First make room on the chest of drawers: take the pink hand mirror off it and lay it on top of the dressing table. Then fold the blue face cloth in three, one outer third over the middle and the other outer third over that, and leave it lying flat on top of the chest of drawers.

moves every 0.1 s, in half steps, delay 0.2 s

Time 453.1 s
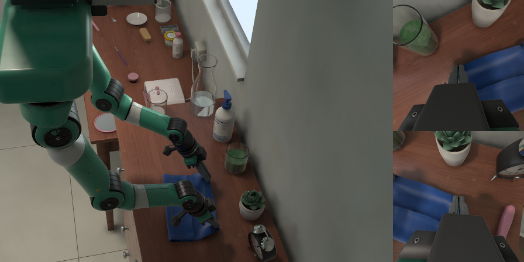C547 R539856479546587519538500407003e459777450 L534856524549587494487500401003e450776537

R443450492512496469500 L441450493496504466500
R419460489514496465500 L419458489494504465500
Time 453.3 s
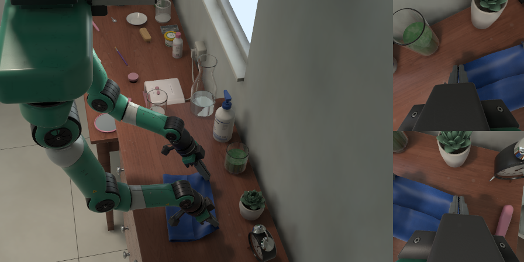C547 R538853479549585521539500408003e453779448 L532853524553585493486500401003e444778538

R406476488514494468500 L406474488494506465500
R403502488512494472500 L405502487495506469500
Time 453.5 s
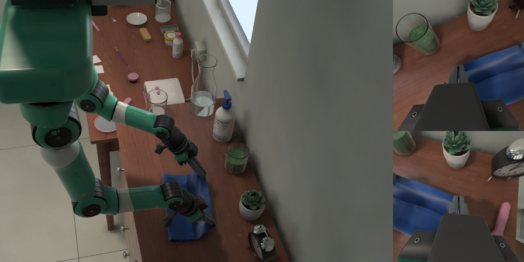C547 R532849478556579524539500408003e443780445 L526850524560579491486500401003e432780540

R413526488511494477500 L413526488496506473500
R430542491509496481500 L430542491496504481500
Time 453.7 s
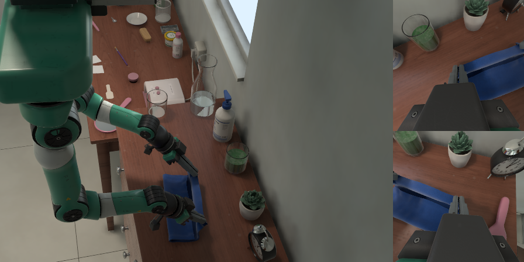C547 R524849477562574528541500409003e433780441 L518849523567574490484500401003e422781542

R448546493507498485512 L447546494497504485512
R468534496 L467534494
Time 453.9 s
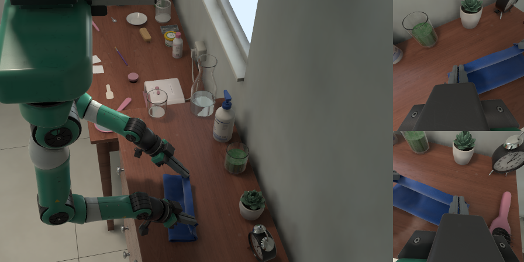C547 R518852476565569531542500409003e427780439 L512852522571569488483501401003e416780544

L482520496498502494500
hold
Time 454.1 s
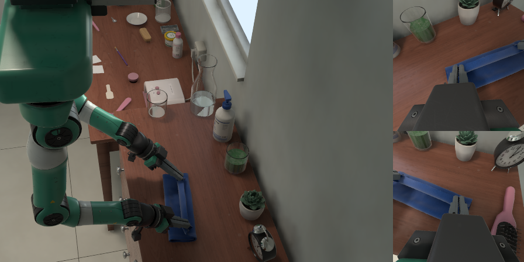C547 R515855476568567532543500410015e426779439 L508855522573567487482500402015e415780544

R498504497502500499509 L498504501499502498509
R492504486500498500500 L489502513
